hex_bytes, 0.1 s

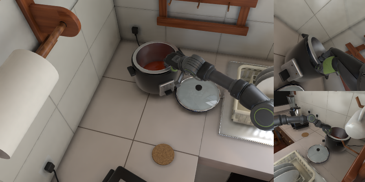R 71 887 774, 1 95 31, -62 -23 75, 10, tips 17 44 112, 25 72 114, 7 70 114, -12 47 57, -25 44 52. Camera 1979, -8 80 59, 100 10 0

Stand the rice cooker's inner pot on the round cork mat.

803803805800800800FFF80380D7F8800800800800800800800800800800800800
